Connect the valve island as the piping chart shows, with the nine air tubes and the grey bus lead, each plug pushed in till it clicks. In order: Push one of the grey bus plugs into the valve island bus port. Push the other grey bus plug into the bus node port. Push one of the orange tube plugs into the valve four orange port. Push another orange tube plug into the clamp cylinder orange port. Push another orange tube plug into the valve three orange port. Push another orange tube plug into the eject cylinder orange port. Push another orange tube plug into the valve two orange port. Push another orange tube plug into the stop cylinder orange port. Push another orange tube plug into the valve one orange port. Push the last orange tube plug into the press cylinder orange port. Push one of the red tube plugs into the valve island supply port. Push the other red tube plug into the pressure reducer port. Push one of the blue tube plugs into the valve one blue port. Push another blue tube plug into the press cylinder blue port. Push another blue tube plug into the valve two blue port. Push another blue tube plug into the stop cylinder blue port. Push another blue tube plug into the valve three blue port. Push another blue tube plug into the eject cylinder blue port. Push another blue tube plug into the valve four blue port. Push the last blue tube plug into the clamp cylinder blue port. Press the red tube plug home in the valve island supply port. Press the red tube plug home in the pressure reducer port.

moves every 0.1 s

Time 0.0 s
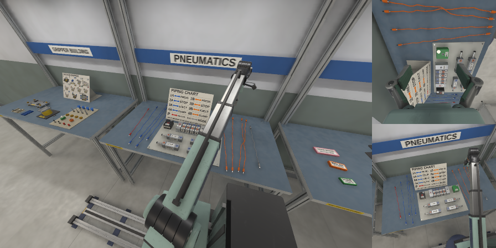C541 R586612444500600499473499404096e574563424

hold
R500497500
R500491500e500491500
R500482500e500482500
R500474500e500474500
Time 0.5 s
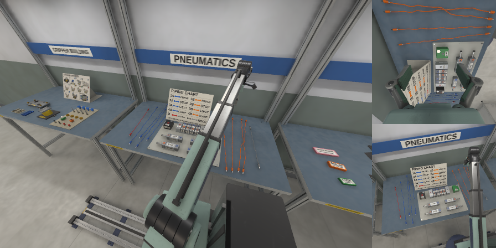C541 R586611444500600499473499404096e574563424

R500468500e500468500
R500467500e500467500
R500469500e500469500
R500472500e500472500
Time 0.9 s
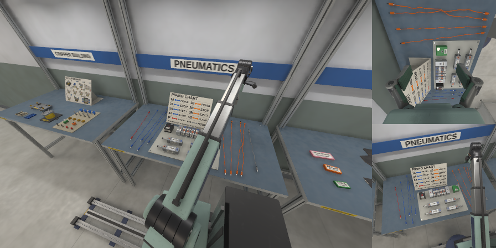C541 R586610444500600499473499404096e574562424

R500475500e500475500
R500480500e500479500
hold
hold
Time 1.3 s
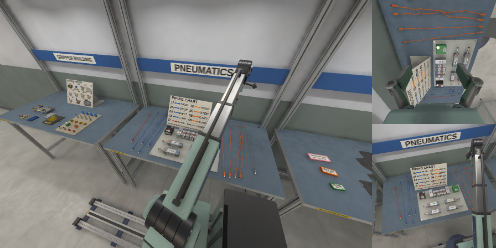C541 R586611444500600499473499404096e574563424

hold
hold
hold
hold
B501500499
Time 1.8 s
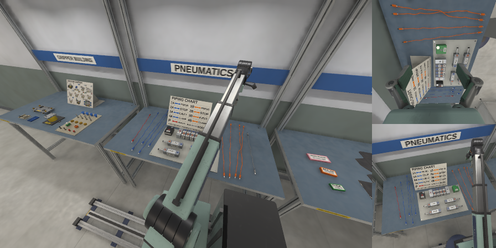C541 R586611444500600499473499404096e574563424

B507500493
B518500482
B531499469
B543500457
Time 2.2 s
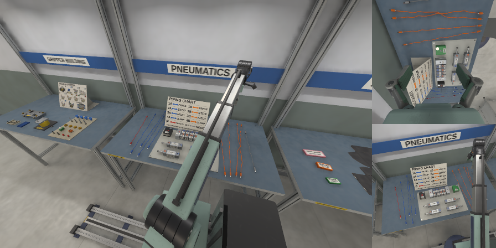C541 R586611444500600499473499404096e573563424

B553502447
B560503440
B563506436
B563510435
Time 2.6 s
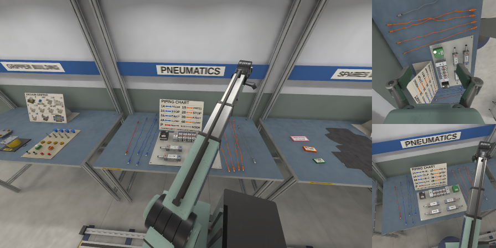C541 R586611444499600499473499404096e574563425

B561512438
B555514443
B547514450
B536512460
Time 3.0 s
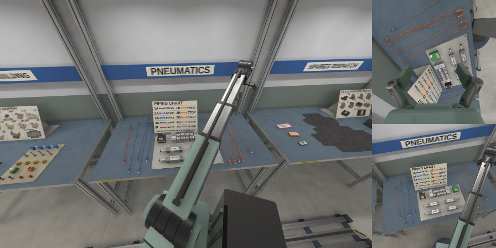C541 R586611444500600499473499404096e574563425

B525510472
B512505486
R501500500
hold
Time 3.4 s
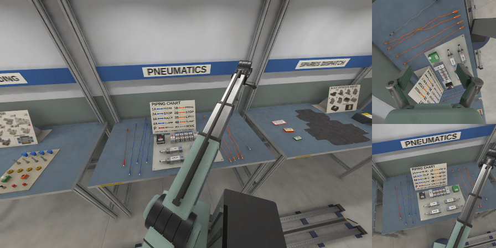C541 R586611444500600499473499404096e573563423

hold
hold
hold
hold
hold
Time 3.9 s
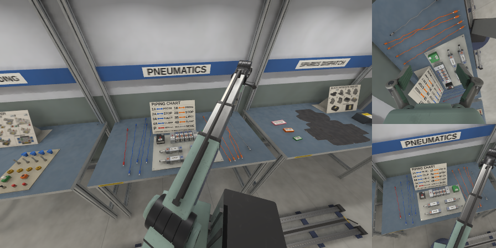C541 R586611444500600499473499404096e573563424

R501504502500506499460
R503509506499513499460
R505516510499521498460
R507520513498528497460
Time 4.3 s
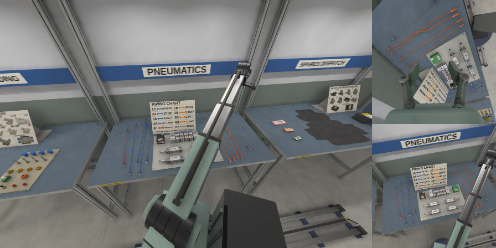C541 R586613445500600499465499406068e574565426

R508524515498533496468
R509525517497536496500
R510526518497537496500
R511527518497537497500
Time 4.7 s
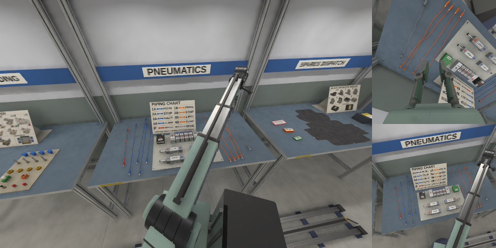C541 R589622451504600494428499431024e575572433

R510527517497537497500
R510527517496537498500
R510527517496537498500
R510526518495537499500
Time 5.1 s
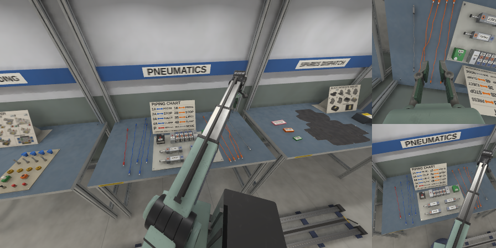C541 R593631457503599488405499469024e579581442

R510527517495537499500
R510526517495537500500
R511527516495537500500
R511525517495537501500
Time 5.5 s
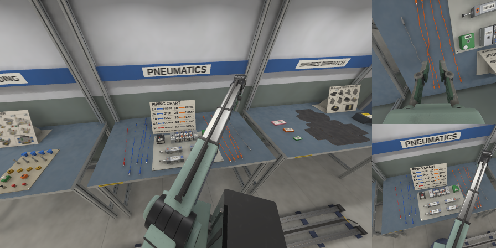C541 R596641463497598482401499513024e586589452

R510526517495537501500
R510526517495537502500
R510526517495537503500
R511526517495537504500
